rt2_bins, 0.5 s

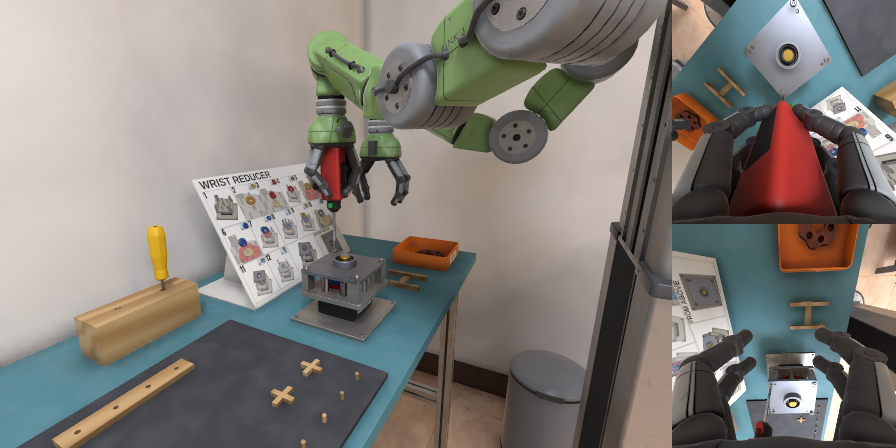R 376 -203 194, 0 1 -100, -100 1 0, 69, tips 19 -42 146, 18 43 147, -18 43 146, -18 -43 146. L 417 -51 232, 1 -1 -100, 66 75 0, 20, tips 20 16 145, 18 -20 146, -18 -17 146, -18 16 145. Base. Camera 47 582 350, 48 -84 -25, -87 -50 -2

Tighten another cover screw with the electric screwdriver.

0 128 128 128 128 128 128 115 128 128 128 128 128 128 128 128 128 128 128 128 127 128 127 128 128 128 245 128 128 128 128 128 128 128 128 128 128 128 128 128 128 128
